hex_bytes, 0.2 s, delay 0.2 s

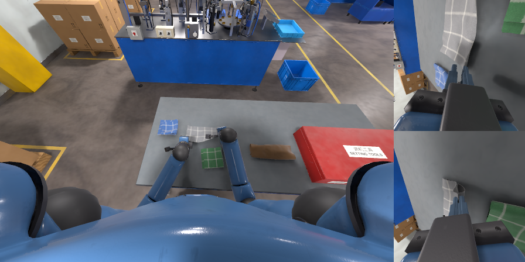R 149 724 418, 1 86 50, 25 48 -84, 2. L -68 730 386, 3 73 68, -2 68 -73, 14. Base. Head 0 58. Camera 1582, 0 85 53, 100 0 0

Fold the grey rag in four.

7F177C7EC78C79967BFCB7B07EB7AE7B07F0810CE6800800800800800
